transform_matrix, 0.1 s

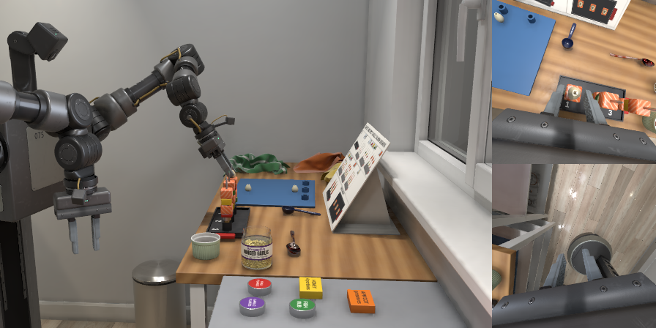R 400 -268 102, 0 0 -100, -71 -71 0, 32. L 528 307 148, 51 13 -85, 24 -97 0, 37. Base. Camera 1056 -1172 511, -30 93 -21, 95 31 0
right matrix: 0.706 -0.708 -0.001 0.400 -0.708 -0.706 -0.001 -0.268 0.000 0.001 -1.000 0.102; gripper: 0.032
left matrix: 0.823 0.243 0.513 0.528 0.208 -0.970 0.126 0.307 0.528 0.003 -0.849 0.148; gripper: 0.037
base: 0.000 0.000 0.000

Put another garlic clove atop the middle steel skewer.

right matrix: 0.707 -0.708 -0.001 0.400 -0.708 -0.707 -0.001 -0.268 0.000 0.001 -1.000 0.102
left matrix: 0.824 0.244 0.512 0.528 0.209 -0.970 0.126 0.307 0.527 0.003 -0.850 0.158
